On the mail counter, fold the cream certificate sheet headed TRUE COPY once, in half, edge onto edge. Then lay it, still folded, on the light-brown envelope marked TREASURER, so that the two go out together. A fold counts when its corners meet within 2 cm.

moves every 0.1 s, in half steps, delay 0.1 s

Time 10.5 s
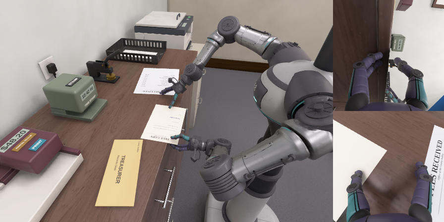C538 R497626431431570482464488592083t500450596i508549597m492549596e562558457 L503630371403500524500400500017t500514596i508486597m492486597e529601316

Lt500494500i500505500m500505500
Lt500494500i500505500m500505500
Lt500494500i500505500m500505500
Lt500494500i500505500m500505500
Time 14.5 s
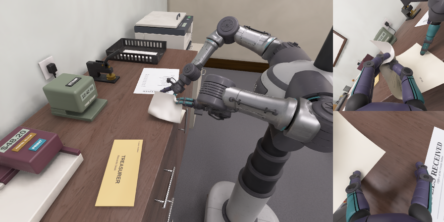C538 R495626431431570482463488592083t500447594i508549597m492549596e561558456 L509610405404500528514585550000t500501597i508498598m492497598e530570359

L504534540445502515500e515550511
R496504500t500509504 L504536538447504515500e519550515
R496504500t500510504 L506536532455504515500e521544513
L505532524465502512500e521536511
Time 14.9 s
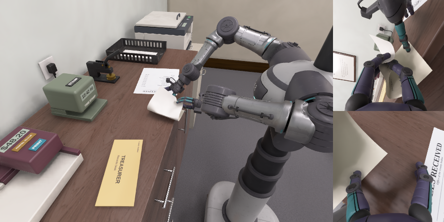C538 R494626431431570482463488592083t500448595i508549597m492549596e561558455 L510618414405500530504599513000t500501597i508498597m492496598e534580362

Rt500510504 L503518514478500505500e512522505
Le504508504
L500502500
Rt500510504
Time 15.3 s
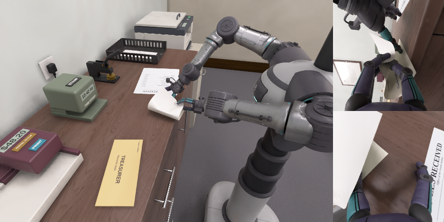C538 R494626431431570482463488592083t500449596i508549597m492549596e561558455 L511621416405500530500600500000t500500597i508498597m492496598e536585364

Rt500510503
hold
hold
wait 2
L496500494
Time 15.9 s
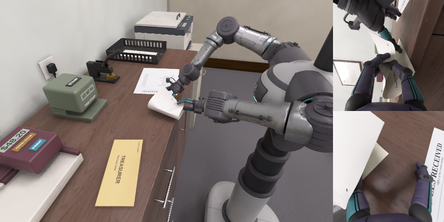C538 R494626431431570482463488592083t500450596i508549597m492549596e561558455 L511621416405500530500600500000t500500597i508498597m492496598e536585364

L493500490e491504488
L496500492
hold
hold
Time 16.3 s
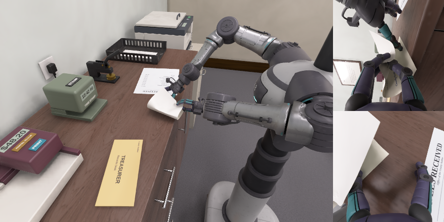C538 R494626431431570482463488592083t500450596i508549597m492549596e561558455 L510621414405500530500600500000t500500597i508498597m492496598e535585362

hold
Rt500510504
hold
L498500496500496500500
L495500490500492500500e498508492
Rt500509503 L495500488500492500500e497514490
L495500490500492500500e498512492
L498500494
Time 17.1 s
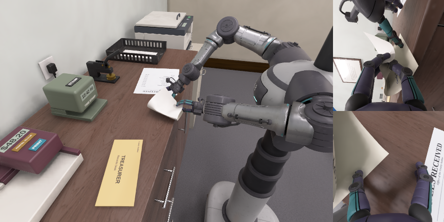C538 R494626431431570482463488592083t500450596i508549597m492549596e561558455 L510621413404500526500600500000t500500597i508498597m492496598e535587361

hold
Rt500508503
L498500500
Lt500501499
Lt500502499
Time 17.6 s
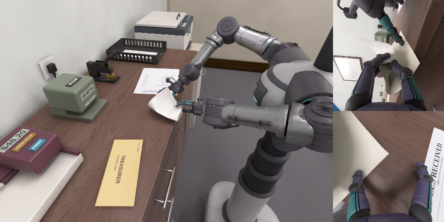C538 R494626431431570482463488592083t500450596i508549597m492549596e561558455 L510621412403500524500600500000t500500597i508498598m492496598e534588360

L500500500
Rt500507502 Lt500502500
Lt500503500
Lt500503500
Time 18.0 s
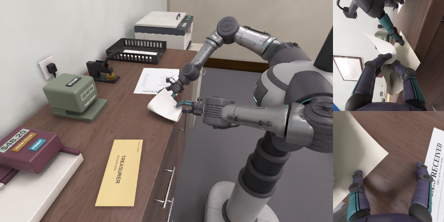C538 R494626431431570482463488592083t500450596i508549597m492549596e561558455 L510621412403500524500600500000t500503596i508500597m492499597e534588360

Lt500503500
hold
hold
hold
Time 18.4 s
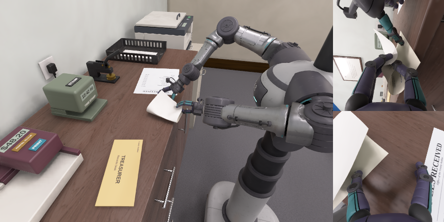C538 R494626431431570482463488592083t500450596i508549597m492549596e561558455 L510621412403500524500600500000t500506595i508502596m492501596e534588360

hold
hold
hold
hold
hold
hold
hold
hold
hold
hold
Rt500508503
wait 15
Li500498500m500498500
hold
Li500498500m500498500
Li500498500m500498500
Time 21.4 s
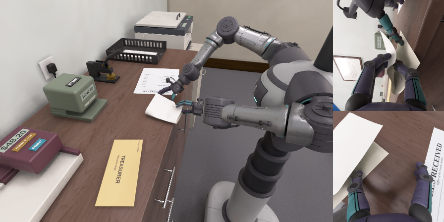C538 R494626431431570482463488592083t500450596i508549597m492549596e561558455 L510621412403500524500600500000t500507596i508499596m492499596e534588360

Rt500509503 Li500498500m500498500
Li500498500m500498500
Li500498500m500498500
hold
